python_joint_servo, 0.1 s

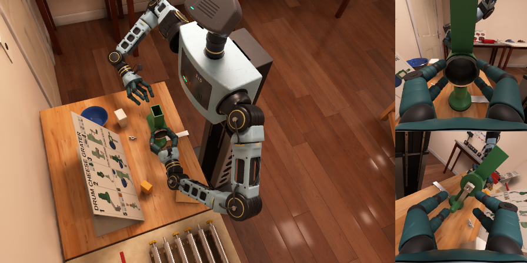R joints -45 61 9 114 129 -75 -55, 226 -205 150, -16 94 -30, 80 30 52, 46, tips 19 -31 131, 19 32 131, -19 31 131, -19 -31 131. L joints 35 53 -92 106 -10 42 132, 247 -10 140, -17 -99 0, -99 17 2, 50, tips 19 33 130, 19 -33 131, -19 -33 131, -19 33 131. Torso joints 841. Base. Camera 548 602 1301, -33 -41 -85, -86 51 8
right.servo_j([-0.791, 1.064, 0.152, 1.994, 2.257, -1.304, -0.957])
right.gripper.move(0.046)
right.move_thumb(0.019, -0.031, 0.131)
right.move_index(0.019, 0.032, 0.131)
right.move_middle(-0.019, 0.031, 0.131)
right.move_ring(-0.019, -0.031, 0.131)
left.servo_j([0.604, 0.917, -1.605, 1.857, -0.179, 0.729, 2.306])
left.gripper.move(0.050)
left.move_thumb(0.019, 0.033, 0.130)
left.move_index(0.019, -0.033, 0.131)
left.move_middle(-0.019, -0.033, 0.131)
left.move_ring(-0.019, 0.033, 0.131)
torso.move(0.841)
base.move(0.000, 0.000, 0.000)

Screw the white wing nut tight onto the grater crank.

right.servo_j([-0.435, 1.151, -0.029, 2.035, 2.077, -1.433, -1.234])
right.move_thumb(0.019, -0.031, 0.130)
right.move_middle(-0.019, 0.030, 0.131)
right.move_ring(-0.019, -0.030, 0.131)
left.servo_j([0.603, 0.914, -1.605, 1.859, -0.179, 0.725, 2.306])
left.gripper.move(0.035)
left.move_thumb(0.019, 0.013, 0.125)
left.move_index(0.025, -0.001, 0.120)
left.move_middle(-0.013, 0.000, 0.120)
left.move_ring(-0.013, 0.000, 0.120)
